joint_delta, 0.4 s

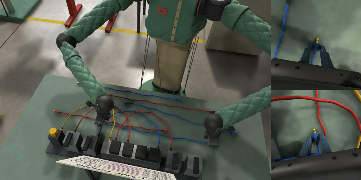R joints 66 34 -80 95 -121 99 -43, 803 -146 879, 5 -25 -97, -98 -22 0, 25. L joints 80 67 -103 110 -110 84 -30, 662 472 876, -6 26 -96, 97 22 0, 27. Torso joints 755. Base. Camera 1284 293 1991, -55 -25 -79, -41 91 0

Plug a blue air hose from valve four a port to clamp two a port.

R497500498496494493499475 L497499500496499496499473 B500500500
